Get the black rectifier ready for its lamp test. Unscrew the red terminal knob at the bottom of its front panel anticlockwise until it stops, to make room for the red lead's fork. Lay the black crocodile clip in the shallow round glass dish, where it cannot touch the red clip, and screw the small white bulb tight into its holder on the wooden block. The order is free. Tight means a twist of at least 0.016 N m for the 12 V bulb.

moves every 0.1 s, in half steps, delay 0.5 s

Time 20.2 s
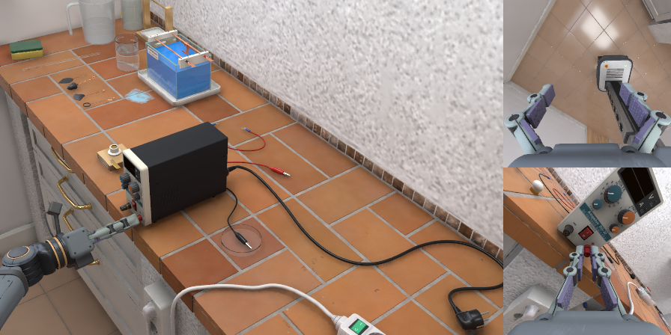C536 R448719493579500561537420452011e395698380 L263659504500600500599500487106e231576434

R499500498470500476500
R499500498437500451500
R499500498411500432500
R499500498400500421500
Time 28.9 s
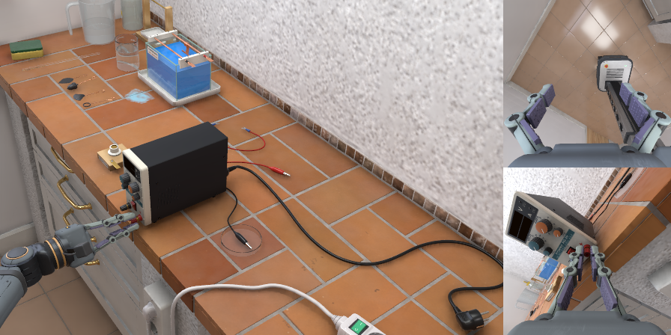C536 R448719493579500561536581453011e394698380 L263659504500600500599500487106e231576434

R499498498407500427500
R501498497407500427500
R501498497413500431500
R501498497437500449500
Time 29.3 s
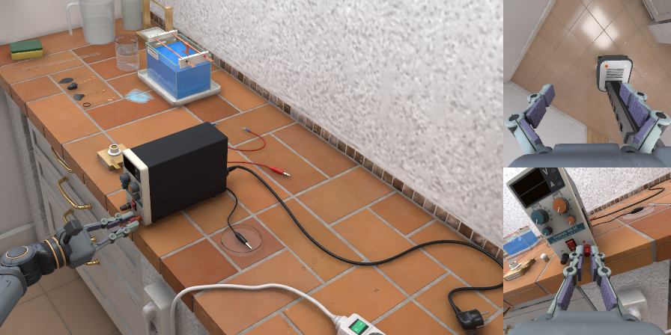C536 R448719493579500561557535426011e394698380 L263659504500600500599500487106e231576434

R501498497462500468500
hold
hold
hold
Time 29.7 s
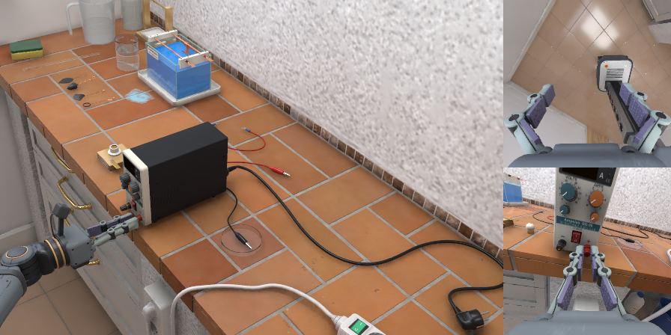C536 R448719493579500561559473424011e394698380 L263659504500600500599500487106e231576434

R501498497500500500500
hold
hold
R500498496473500479500
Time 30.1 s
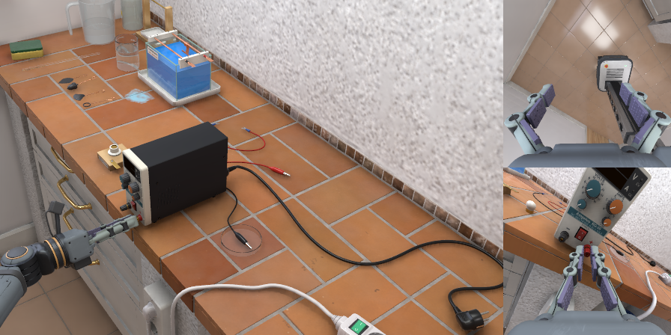C536 R448719493579500562552447433011e394698380 L263659504500600500599500488106e231576434

R500498496447500458500
R501500497424500439500
R501500497413500431500
R501500497408500429500
R501500497407500427500
R501498497407500427500
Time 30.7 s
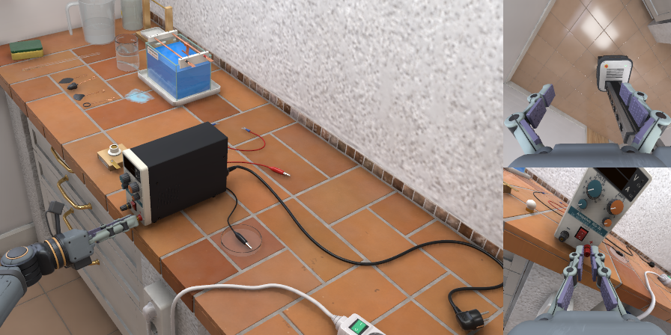C536 R448719493579500562551444434011e394698380 L263659504500600500599500487106e231576434

R501498497409500426500
R501498497409500426500
R501498497413500429500
R501498497436500447500
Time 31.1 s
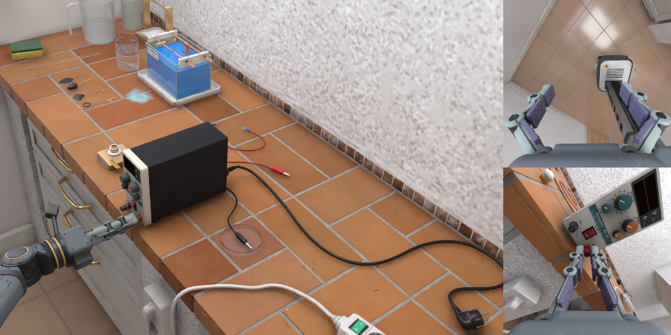C536 R448719493579500562526409467011e394698380 L263659504500600500599500488106e231576434

hold
hold
hold
hold
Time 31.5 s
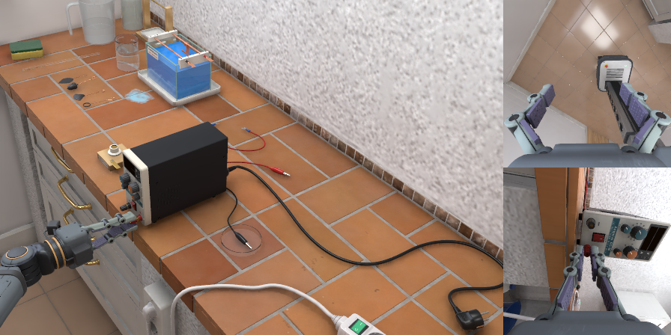C536 R448719493579500562489402515011e394698380 L263659504500600500599500487106e231576434

hold
R501496497473502477500
R500496496446502456500
R500496496423500438500
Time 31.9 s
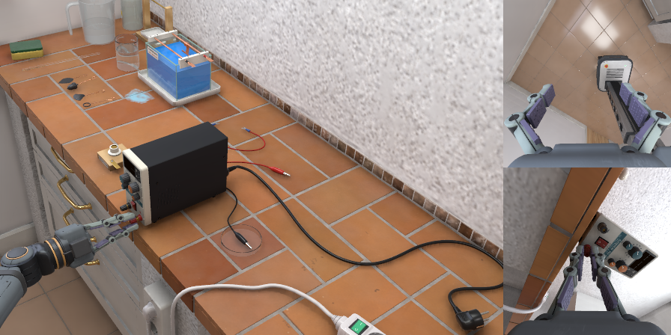C536 R448719493579500562468415541011e394698380 L263659504500600500599500487106e231576434

R501496497413500431500
R501496497410500428500
R501496497409500426500
R499496498409500426500
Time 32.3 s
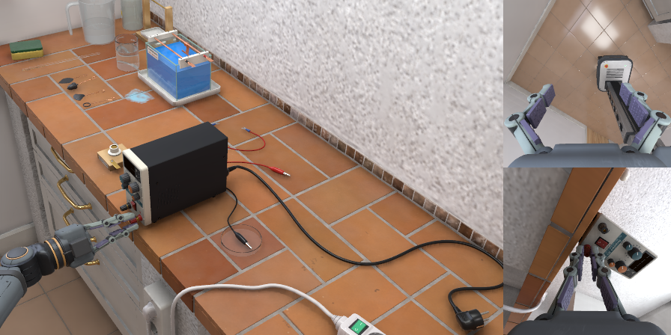C536 R448719493579500562466417544011e394698380 L263659504500600500599500487106e231576434

R499496498409500426500
R499496498409500426500
R499496498413500429500
R499496498436500447500
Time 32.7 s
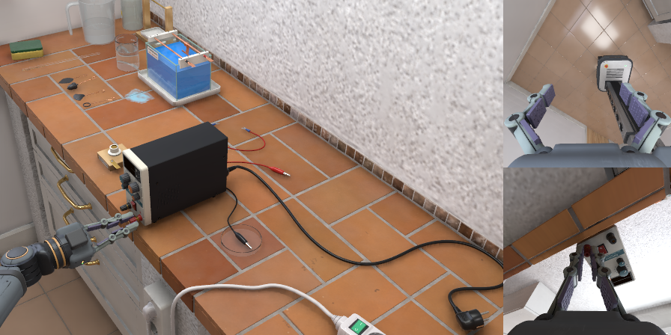C536 R448720493579500561444458572011e394698380 L264659504500600500599500488106e231576434

hold
hold
R501498497494500496500
hold
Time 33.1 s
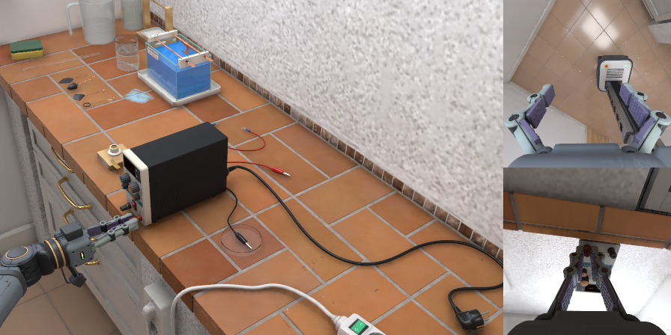C536 R448720493579500561440519578011e394698380 L264659504500600500599500487106e231576434

hold
hold
R501498497490500491500
R501498497479500483500
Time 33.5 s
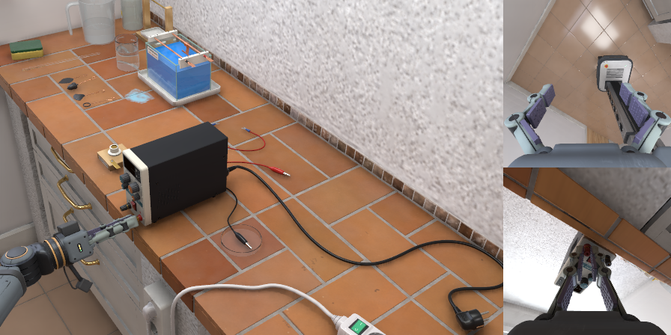C536 R448719493579500561448552568011e394698380 L263659504500600500599500488106e231576434

R501498497470500476500
R501500497469500474500
R503500497476500480500
hold
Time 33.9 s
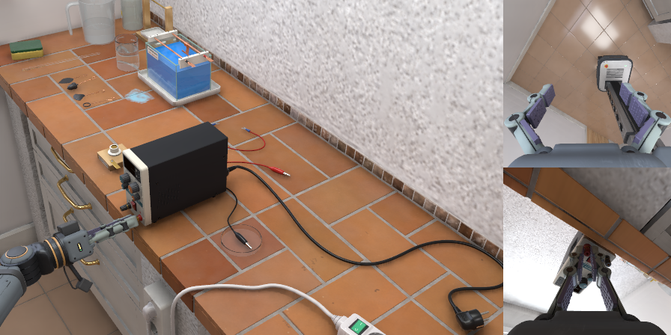C536 R448719493579500561448553567011e394698380 L263659504500600500599500488106e231576434

hold
R501498497497500499500
hold
hold
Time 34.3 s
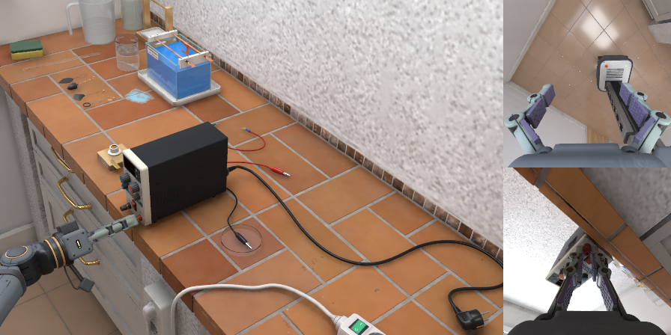C536 R448719493579500561455568558011e394698380 L263659504500600500599500487106e231576434

hold
R501498497500500500507
hold
hold
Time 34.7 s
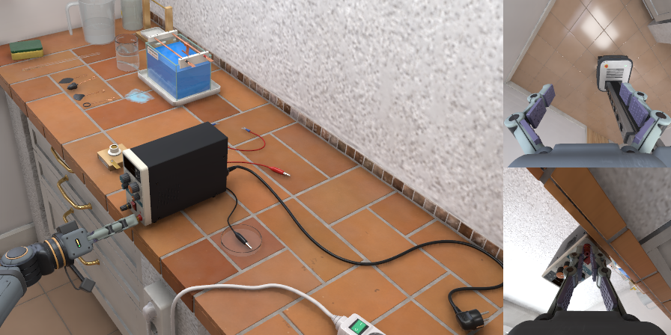C536 R448719493579500561457572555011e394698380 L263659504500600500599500487106e231576434

hold
R501500497
R492500491
R482500484
R474500476
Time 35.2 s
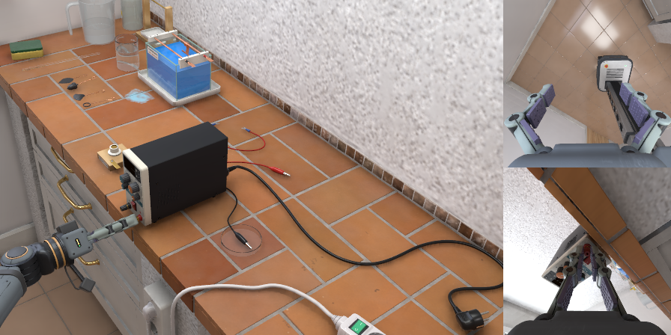C536 R448719493579500561457572555015e394698380 L263659504500600500599500487106e231576434

R474500474
R481498482
R489498490
hold
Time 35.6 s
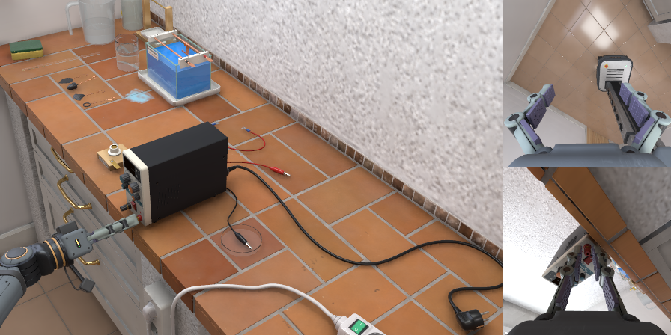C536 R447719493579500561457572555018e394698380 L263659504500600500599500487106e231576434

hold
hold
hold
R491498500507492512516
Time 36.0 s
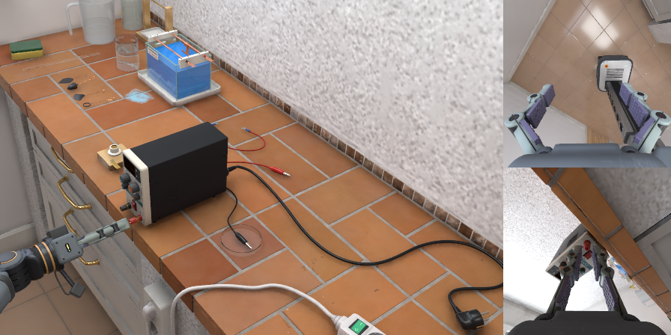C536 R443719489579500561457572554018e389697377 L263659504500600500599500487106e231576434

R481496502515484524500
R473494503520480535500
R471490504522478541500
R471490504521480543500
R471490504522482545500
